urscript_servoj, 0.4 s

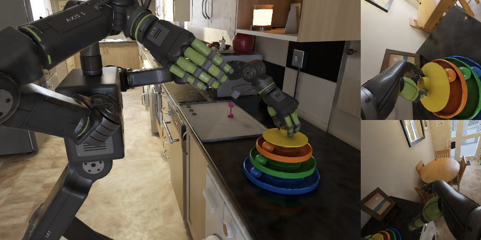R joints 44 129 15 132 97 -91 136, 294 -379 432, 79 6 -61, 8 -100 0, 96, tips 15 -12 123, 21 106 124, 4 106 125, -13 107 122, -28 104 102. L joints 97 -7 -85 47 87 -53 -28, 626 -161 170, 39 6 -92, -24 97 -4, 31, tips 15 -23 124, 23 -69 125, 6 -68 125, -10 -43 55, -22 -42 50. Torso joints 430. Base. Camera 128 -881 528, 18 91 -37, 98 -20 -1
servoj([0.7695, 2.2465, 0.2615, 2.3098, 1.7016, -1.5906, 2.3673]) # right
rq_move(0) # right
set_thumb([0.015, -0.012, 0.123]) # right
set_index([0.021, 0.106, 0.124]) # right
set_middle([0.004, 0.106, 0.125]) # right
set_ring([-0.013, 0.107, 0.122]) # right
set_little([-0.028, 0.104, 0.102]) # right
servoj([1.6856, -0.1276, -1.4765, 0.8125, 1.5208, -0.9252, -0.4850]) # left
rq_move(174) # left
set_thumb([0.015, -0.023, 0.124]) # left
set_index([0.023, -0.069, 0.125]) # left
set_middle([0.006, -0.068, 0.125]) # left
set_ring([-0.010, -0.043, 0.055]) # left
set_little([-0.022, -0.042, 0.050]) # left
set_torso([0.430])
set_base([0.000, 0.000, 0.0000])

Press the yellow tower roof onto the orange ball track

servoj([0.7690, 2.2452, 0.2599, 2.3098, 1.6999, -1.5901, 2.3673]) # right
servoj([1.6918, -0.1298, -1.4727, 0.8085, 1.5225, -0.9319, -0.4852]) # left
rq_move(111) # left
set_thumb([0.015, -0.007, 0.123]) # left
set_index([0.024, -0.085, 0.125]) # left
set_middle([0.006, -0.085, 0.125]) # left
set_ring([-0.010, -0.041, 0.059]) # left
set_little([-0.021, -0.040, 0.054]) # left
